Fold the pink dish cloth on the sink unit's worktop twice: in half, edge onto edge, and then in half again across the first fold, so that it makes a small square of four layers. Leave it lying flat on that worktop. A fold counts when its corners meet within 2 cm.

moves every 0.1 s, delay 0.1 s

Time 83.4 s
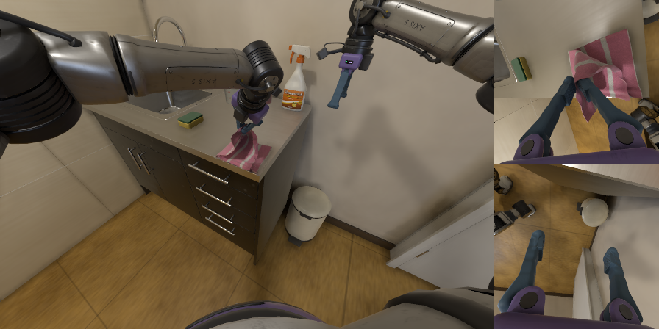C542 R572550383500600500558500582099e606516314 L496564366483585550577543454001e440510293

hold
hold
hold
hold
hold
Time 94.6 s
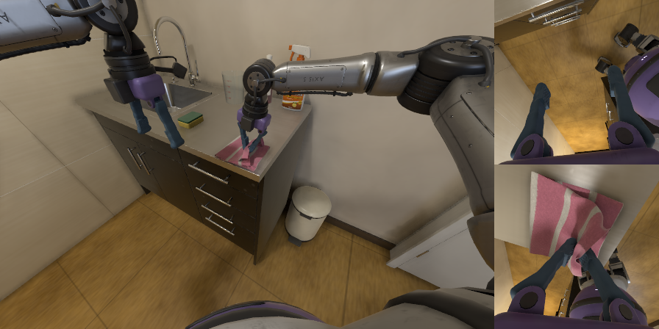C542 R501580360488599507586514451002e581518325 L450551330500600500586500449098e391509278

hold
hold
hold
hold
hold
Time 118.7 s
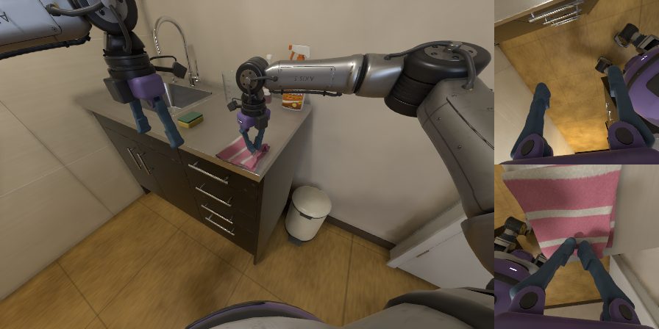C542 R505582360503600503581496559005e577520327 L450550330500600500586500449098e391509278

R500516500
R501508501500500500514
R503503502
R506501504500501500529
R508501505
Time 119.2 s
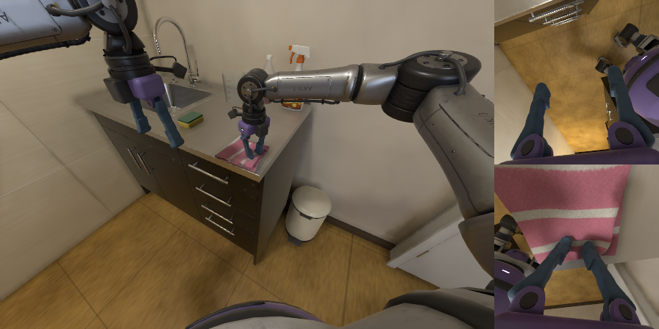C542 R506586361503600503581496559033e578522327 L450550330500600501586500449098e391509278

R507502505500500500517
R508501505
R508502505500500499518
R508502506
R507502505500501499517
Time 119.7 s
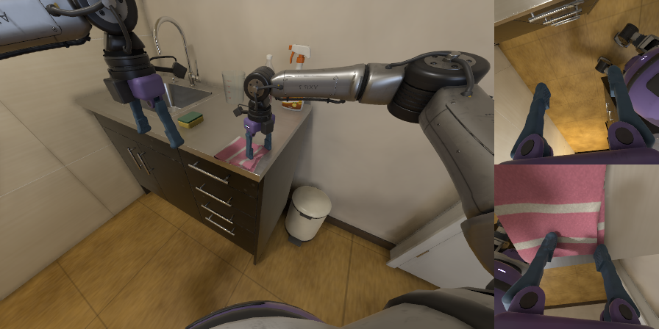C542 R510585363503600503580496559066e580522327 L450550330500600500586500449098e391509278

R508502505
R507502505500500500500
R505502505
R504502506
R504502508
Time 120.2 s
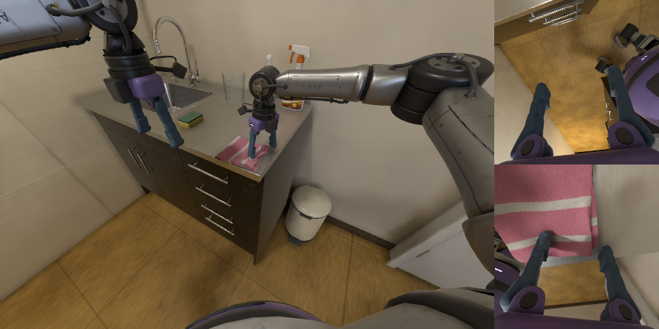C542 R513585366503600502581496559081e582523327 L450550330500600501586500449098e391509278

R505502510
R505502510
R504501509
R502499506e497495500
R501495502
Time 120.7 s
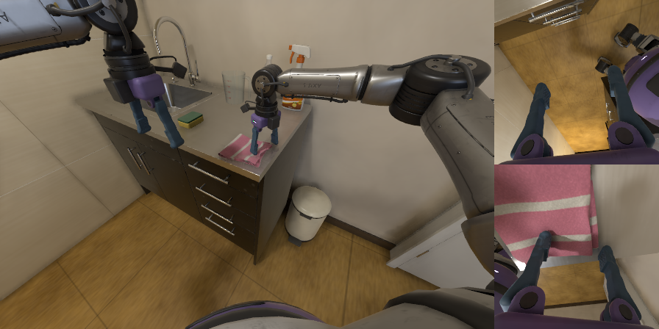C542 R515585370503600502581496559081e581523327 L450551330500600500586500449098e391509278

R500486500
R500477500
R500471500
R500470500
R500481500
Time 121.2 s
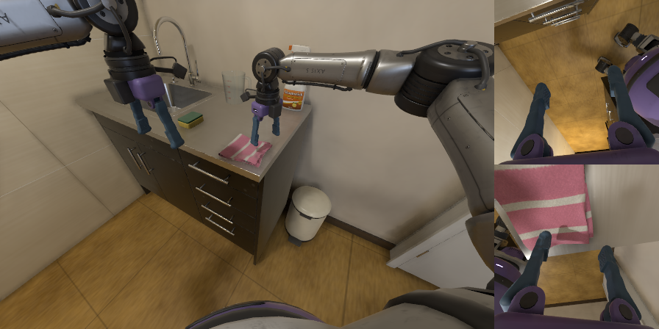C542 R515573370503600503581496559081e581518326 L450551330500600500586500449098e391509278

hold
R500500500
hold
R500498500500500500503
R504489499
R509478497500500500506
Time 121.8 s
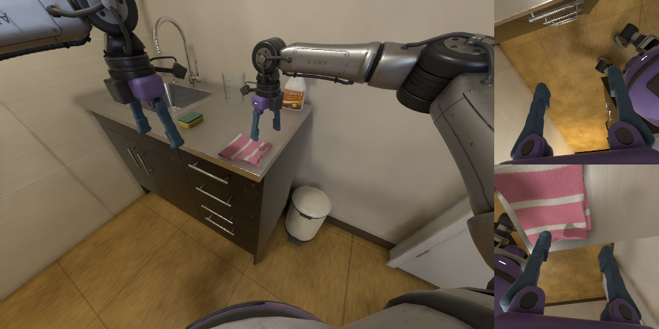C542 R515571370503600503581496559084e581516325 L450551330500600500586500449098e391509278

R516469493499500501500
R523466491499500501506
R531468489499500501500
R536473487499500501505
R537479486499500501500
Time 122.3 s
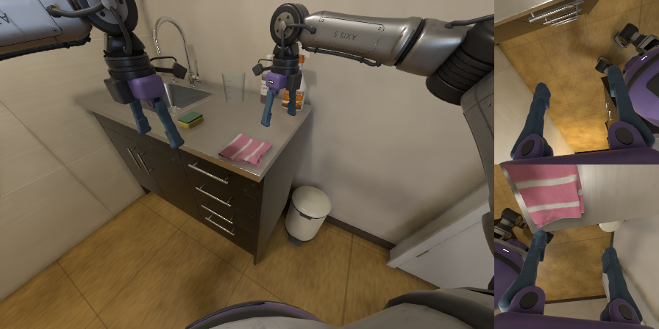C542 R528554366501600502581498559098e594511319 L450551330500600500586500449098e391509278

R536483486498500501500
R529489489
R522494492499500500500
R511497496
R503499499
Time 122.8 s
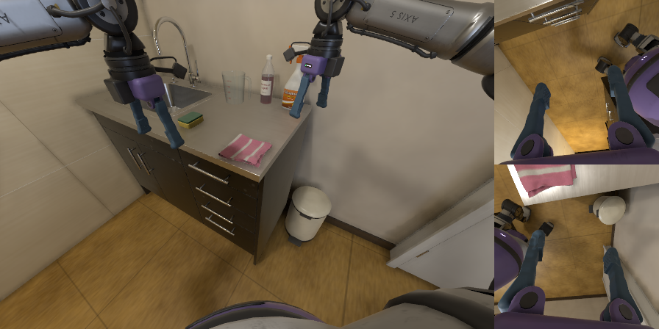C542 R543547360500600501581500559099e606512312 L450551330500600500586500449098e391509278

R500500500
hold
hold
hold
hold
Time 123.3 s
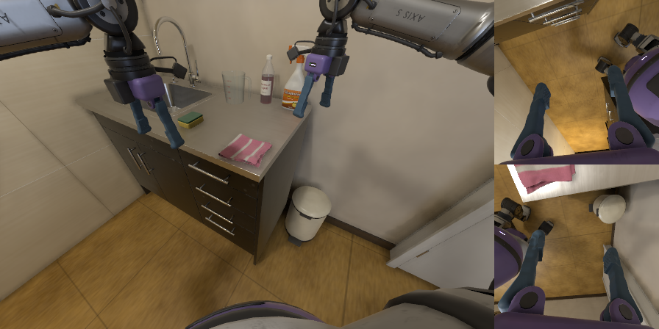C542 R544547359500600500581500559099e606512312 L450551330500600500586500449098e391509278

hold
hold
hold
hold
hold
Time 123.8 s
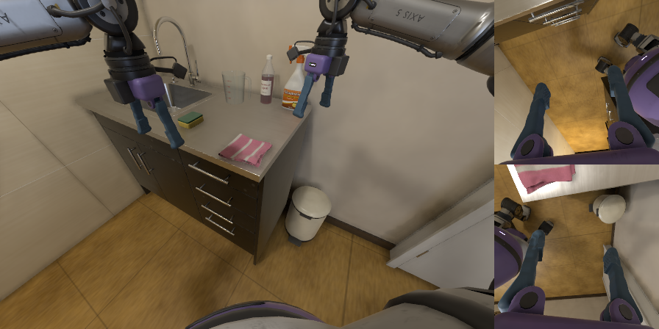C542 R544547360500600500581500559099e606512312 L450551330500600500586500449098e391509278

done
